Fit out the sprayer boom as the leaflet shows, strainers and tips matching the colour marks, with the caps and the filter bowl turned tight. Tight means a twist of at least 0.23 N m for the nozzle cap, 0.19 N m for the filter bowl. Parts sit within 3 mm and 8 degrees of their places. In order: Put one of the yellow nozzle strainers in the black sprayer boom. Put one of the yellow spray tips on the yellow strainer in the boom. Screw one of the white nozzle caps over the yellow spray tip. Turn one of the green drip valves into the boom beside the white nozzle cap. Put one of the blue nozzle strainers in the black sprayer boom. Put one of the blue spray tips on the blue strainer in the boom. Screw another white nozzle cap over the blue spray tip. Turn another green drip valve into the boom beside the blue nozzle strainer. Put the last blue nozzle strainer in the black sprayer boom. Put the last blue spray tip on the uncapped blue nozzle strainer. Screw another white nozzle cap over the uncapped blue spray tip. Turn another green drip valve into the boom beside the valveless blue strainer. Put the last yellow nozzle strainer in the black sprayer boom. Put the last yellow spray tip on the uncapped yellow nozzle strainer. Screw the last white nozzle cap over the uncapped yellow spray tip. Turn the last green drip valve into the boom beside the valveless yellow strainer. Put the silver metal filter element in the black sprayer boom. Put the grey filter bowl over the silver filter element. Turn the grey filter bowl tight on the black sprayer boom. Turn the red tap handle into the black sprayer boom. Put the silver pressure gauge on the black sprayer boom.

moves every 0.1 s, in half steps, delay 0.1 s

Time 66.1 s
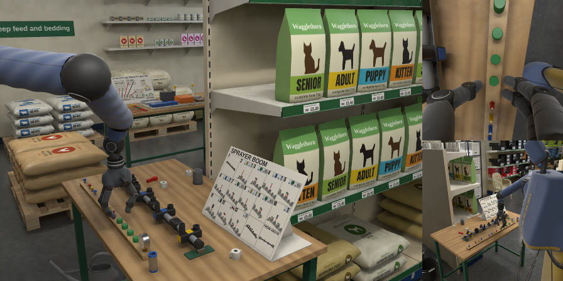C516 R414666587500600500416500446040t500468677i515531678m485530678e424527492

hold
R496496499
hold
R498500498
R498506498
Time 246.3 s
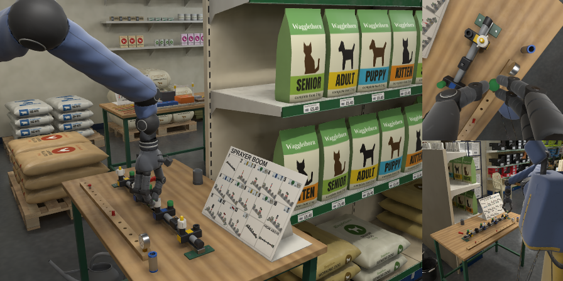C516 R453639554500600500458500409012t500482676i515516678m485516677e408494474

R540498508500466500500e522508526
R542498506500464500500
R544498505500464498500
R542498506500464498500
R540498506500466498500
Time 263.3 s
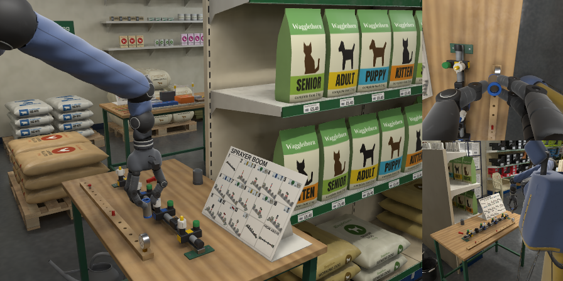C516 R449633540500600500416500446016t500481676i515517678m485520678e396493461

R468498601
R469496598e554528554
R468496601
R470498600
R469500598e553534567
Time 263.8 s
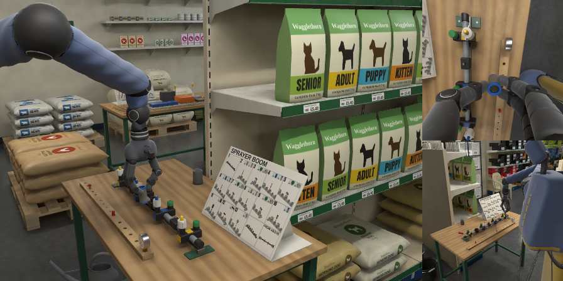C516 R441633567500600500416500446016t500481676i515517678m485520678e410500474

R470498600
R470498600
R467498599
R467498599
R467498599
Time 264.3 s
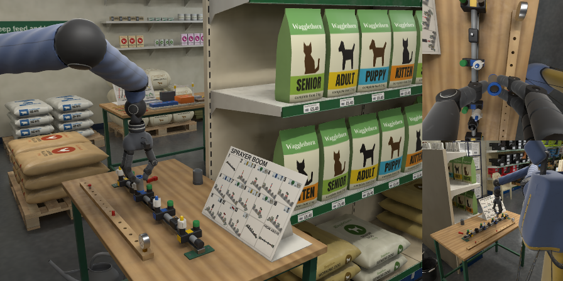C516 R433633596500600499416500446015t500481676i515517678m485520678e426510498

R467498599
R467496597
R469496596
R469496598
R469496596
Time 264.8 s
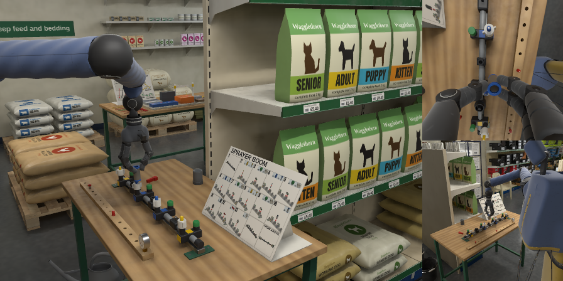C516 R426633620500600500416500446015t500481676i515517678m485520678e434517517

R467496597
R467496595m500489496
R468496592e513526593
R471498586
R476510572
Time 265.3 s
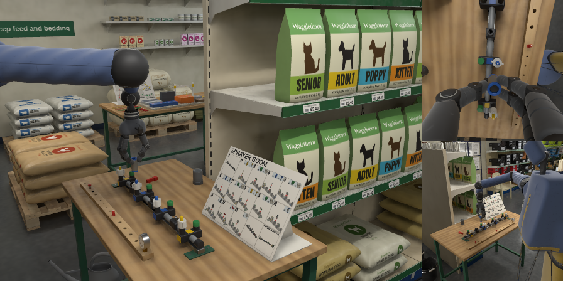C516 R419633646500600499416499446015t500481676i515517678m485520678e440527543

R480530553
R488542531
R494546511e499508516
R498540500
R498532498
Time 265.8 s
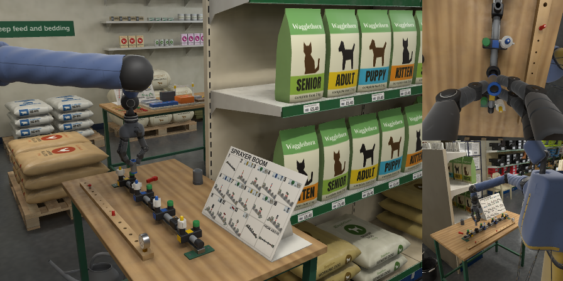C516 R415642659500600499416499446015t500481676i515517678m485520678e440532558

R497526496
R498516498
R498508498
R496502499
hold
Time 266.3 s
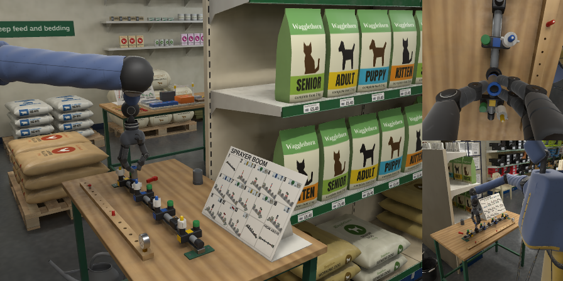C516 R415649659500600499416500446015t500481676i515517678m485520678e440534559

hold
hold
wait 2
R497496496
hold
hold
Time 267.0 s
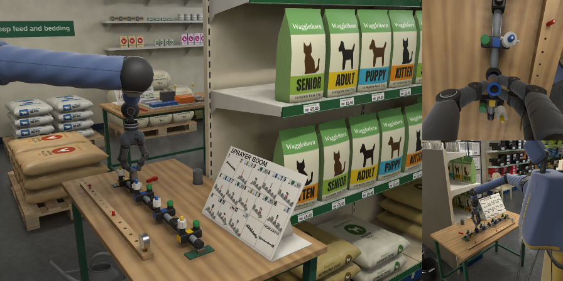C516 R415649659500600500416500446015t500481676i515517678m485520678e440534559

hold
R498498498
R498500498500500502500
R498504498499500504500
R497508496
R498514498498500502500
R498516498
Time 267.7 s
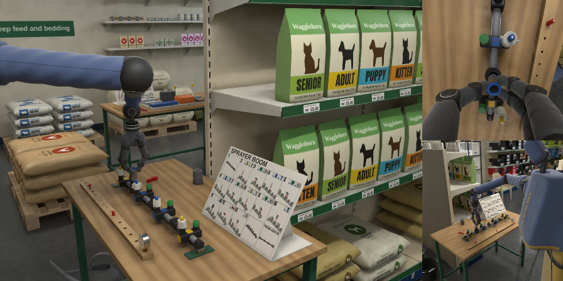C516 R415651658498600499416498446015t500481676i515517678m485520678e440534559

R496516499
R495514497
R498512498
R498510498
R498508498
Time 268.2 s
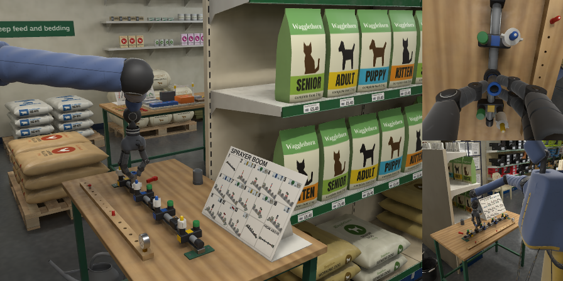C516 R415655658497600498416497446015t500481676i515517678m485520678e440536560

R498504498
hold
hold
R498500498
R498498498
hold
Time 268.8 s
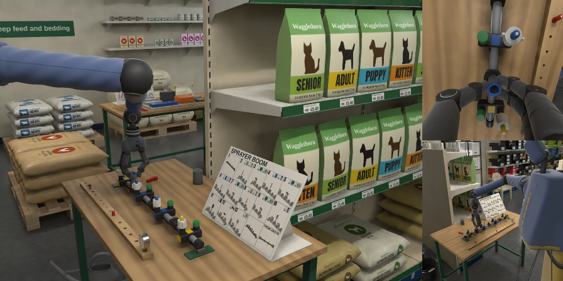C516 R415656658497600499416497446015t500481676i515517678m485520678e440536560

R495498497
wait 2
R498498498t500508497i500495498m500492497
Rt500503499i500498499m500497499
Rt500499500i500501500m500501500
Rt500498500i500502500m500502500
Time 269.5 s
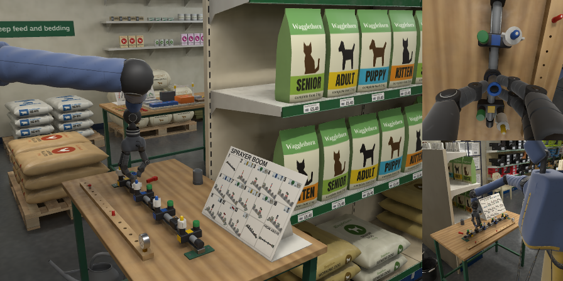C516 R415656658497600499416497446017t500480676i515518678m485521678e440536560

Rt500497500i500503500m500503500
Rt500496500i500505500m500504500
Rt500487500i500515500m500512500
Rt500487500i500514500
hold
hold
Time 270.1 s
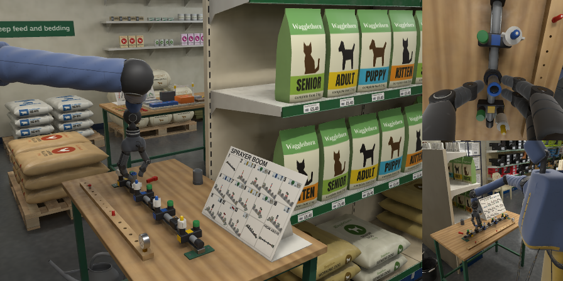C516 R415656658497600499416497446040t500469676i515530678m485531678e440536560

hold
hold
R498490498t500495500i500505500m500504500
R498480498500500498500t500490500i500510500m500510500
R498466498m500509500
R498454498502500498500
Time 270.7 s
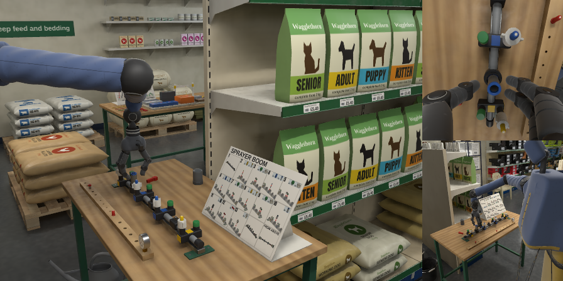C516 R415655658498600498416497446055t500460676i515538678m485538678e440535560

R504442501502500498500
R514440507502500498500
R539460522
R565484536500500498500
R578500541
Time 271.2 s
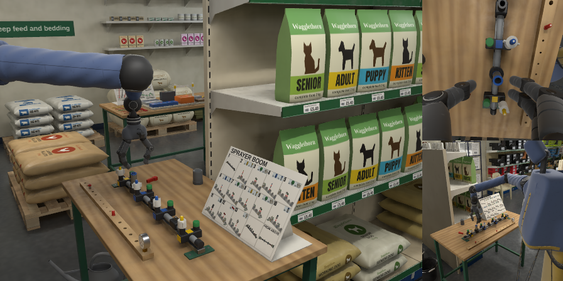C516 R419642661499600500416500446066t500455676i515544678m485544678e440532558

R580504542
R582504542
R580504542e496506542
R578504543
R580504542
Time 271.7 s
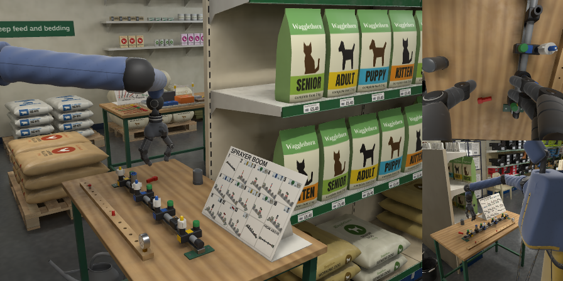C516 R442644672499600499416499446066t500455676i515544678m485544678e440535567

R580506542
R580506542e492500561
R580504542
R581500544
R578504539
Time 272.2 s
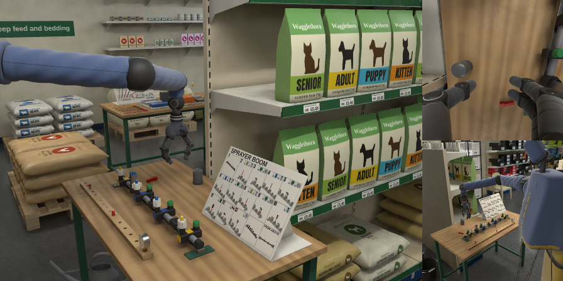C516 R466646685499600499416498446067t500455676i515544678m485544678e437536586

R571506536e483500577
R561512530e481488577
R552518526e479490576
R534528517
R516538509
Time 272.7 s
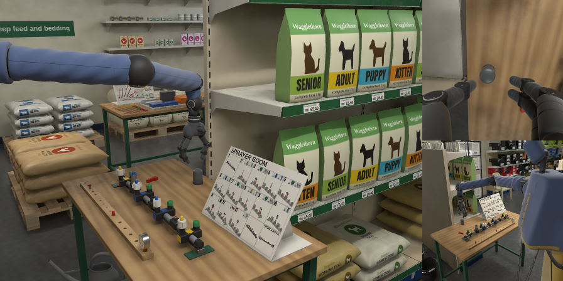C516 R482650693499600499416498446067t500455676i515544678m485544678e434534600

R504534501
R498530498
R497518496
R495510497
R495504497
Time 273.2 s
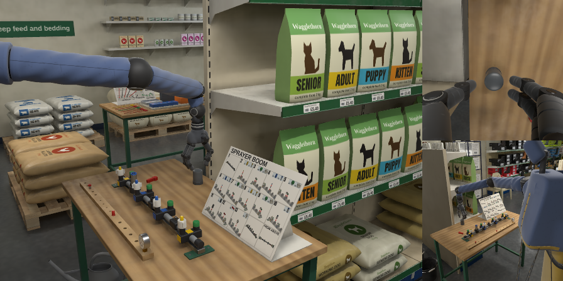C516 R485659695500600499416499446067t500455676i515544678m485544678e432538605

hold
hold
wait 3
R497494496
hold
hold
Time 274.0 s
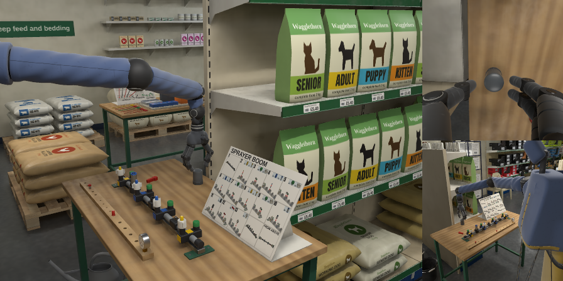C516 R485660694500600500416500446067t500455676i515544678m485544678e432538605

hold
R495500497
R493506497
R493512497
R493516497
R495518497
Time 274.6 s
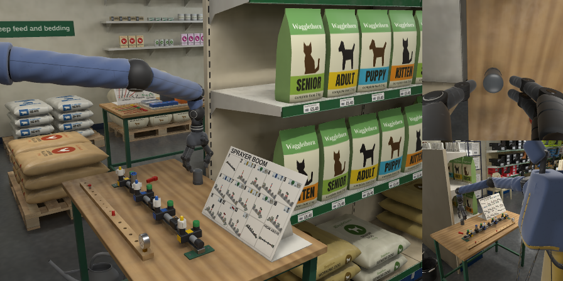C516 R484662694500600500416500446067t500455676i515544678m485544678e432539605

R496518499
R496514499
R495510497
hold
hold
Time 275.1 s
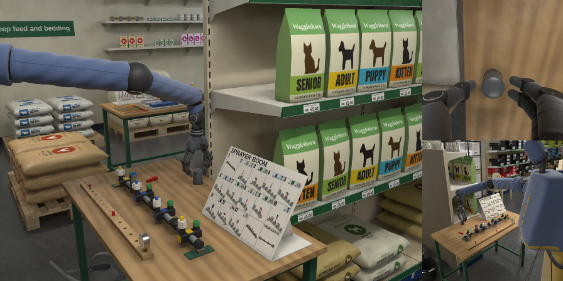C516 R484667694500600500416500446067t500455676i515544678m485544678e431542606

hold
hold
Rt500504500i500496500m500496500
Rt500505500i500495500m500495500
Rm500495500
Rt500505500i500495500m500495500
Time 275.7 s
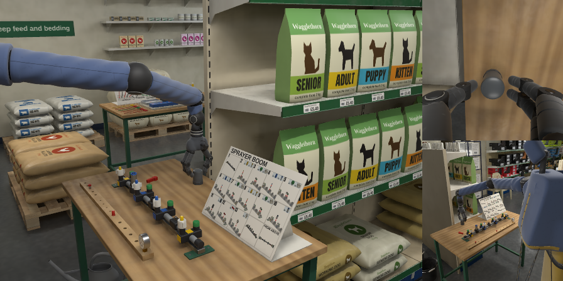C516 R484667694500600500416500446060t500458676i515540678m485541678e431542606

Rt500505500i500495500m500495500
Rm500495500
Rt500505500i500495500m500495500
Rt500505500i500495500m500495500
Rt500505500m500495500
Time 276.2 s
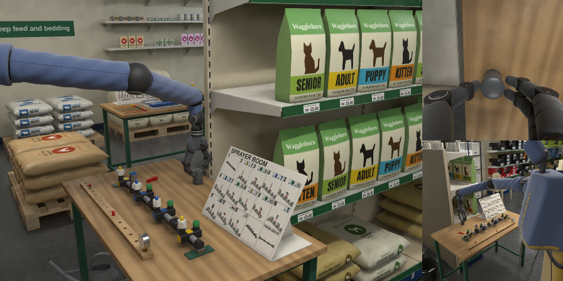C516 R484667694500600500416500446045t500466676i515533678m485533678e431542606

Rt500505500i500496500m500495500
Rt500499500i500496500m500499500
Rt500501500i500500501
Rt500507498i500496499m500495498
Rt500514497i500493498m500491498
Rt500517495i500488497m500487497
Ri500489497
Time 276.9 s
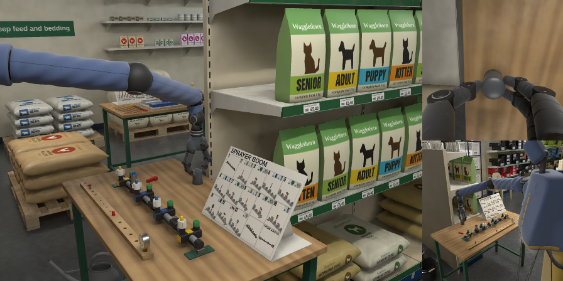C516 R484667694500600500416500446038t500469676i515530678m485530678e431542606

Ri500487496m500486496
hold
Ri500488497
Rm500487497
R498490498500498500500
R498482498500496500500
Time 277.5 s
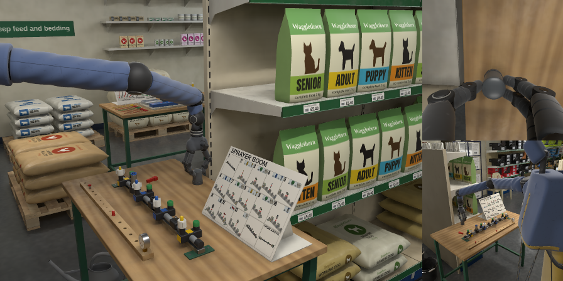C516 R484667694500600500416500446038t500470676i515530678m485530678e431542606

R498470498500494500500
R495460497500492500500
R495448497500488500500
R493440497500484500500
R484440493500476500500
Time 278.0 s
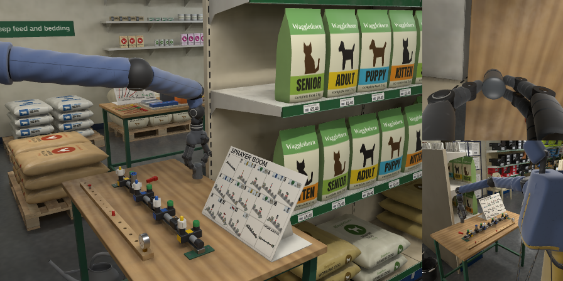C516 R484658694500600500421500439038t500470676i515530678m485530678e432538603

R477444488500470500500
R472456481500466500500e508476482
R465466481500462500500
R461474480500462500500
R459480480498464502500
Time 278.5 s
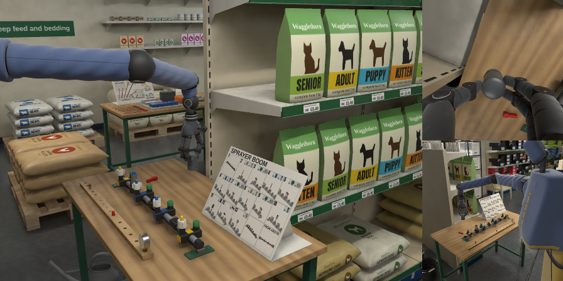C516 R478647691501600500442501418038t500470676i515530678m485530678e436530594

R461482480498464502500
R461484481500462502500
R461484480500464500500
R459484478500464500500
R459482478500462502500
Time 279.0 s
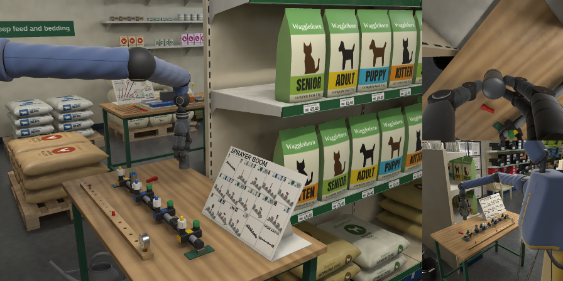C516 R468643686501600500473500404038t500470676i515530678m485530678e438527586

R461482480498462502500
R461482481498464500500
R459484482500464500500
R459484480500464502500
R461482480500464502500
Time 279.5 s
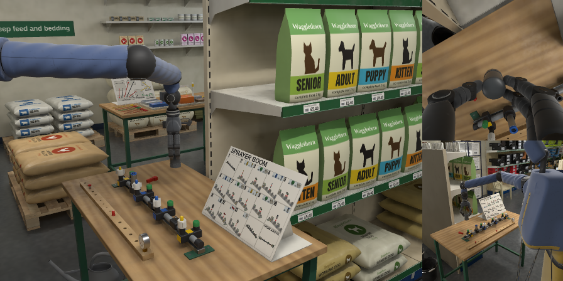C516 R458640681501600500507500400038t500470676i515530678m485530678e439525578

R461482480500462502500
R459484480500462500500
R459486478498464500500
R461486478498464500500e501492487
R459486478500464502500
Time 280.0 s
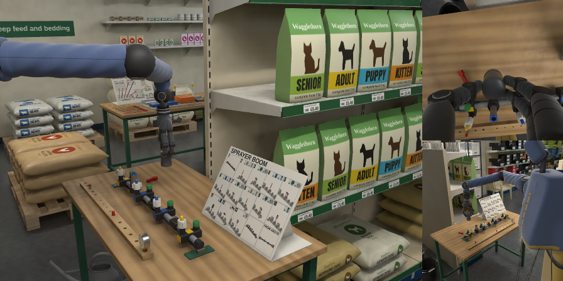C516 R448636675501600500541500409038t500470676i515530678m485530678e440524571

R457486478500462502500
R458486476498462500500
R459488478498464500500
R457490478500464502500
R455490479500464502500
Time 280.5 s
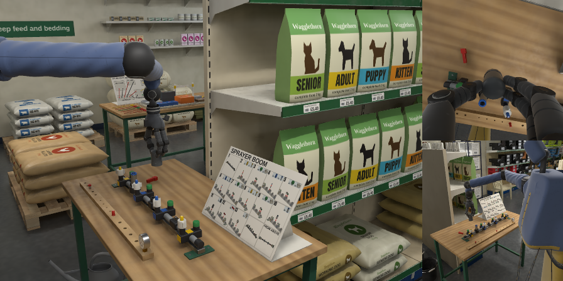C516 R437634670500600500569500428038t500470676i515530678m485530678e441523566

R454490477500464500500
R454492477500464500500
R454496475498462500500
R454496475498462502500
R452496477500464502500
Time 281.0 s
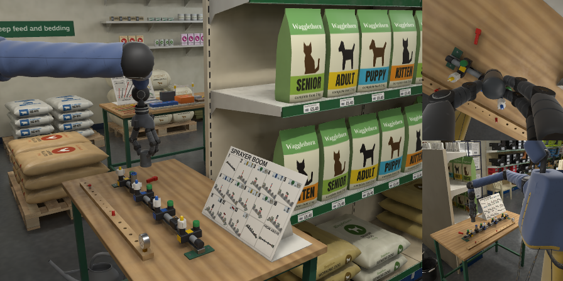C516 R426633664500600500590500456038t500470676i515530678m485530678e441523561

R452498477500464500500
R456504476500466500500
R461514480500470500500
R472530485500478502500
R484544493498484502500
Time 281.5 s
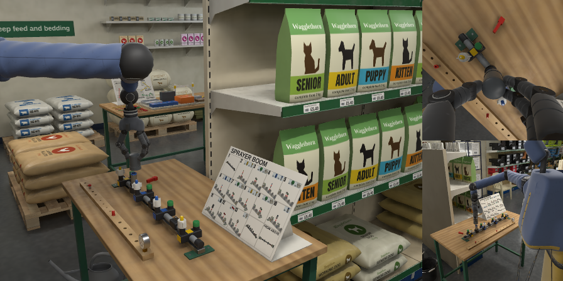C516 R415635659500600501599500485038t500470676i515530678m485530678e441523558

R495546495e500504510
R498540498500496500500
R498530498502496500500
R495524497
R497514496
